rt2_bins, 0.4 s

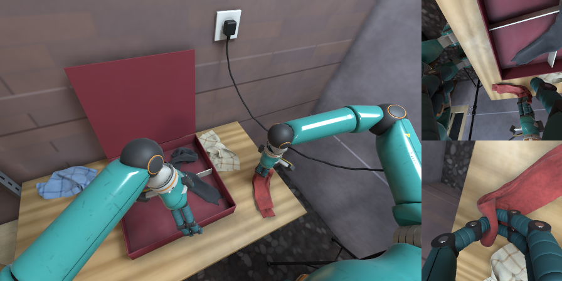R 501 -142 800, 10 -17 -98, -44 88 -20, 2, tips 0 -10 144, 12 10 145, -12 10 145. L 425 190 932, -12 -36 -93, 95 -30 0, 110, tips 0 64 146, 12 -63 147, -12 -63 147. Base. Camera 224 278 1447, 56 -34 -75, -43 -90 8

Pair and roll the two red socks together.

0 127 131 131 99 115 135 255 128 128 128 128 127 128 128 128 128 128 128 128 128 128 128 33 128 128 128 128 128 128 128 128 128 128 128 128
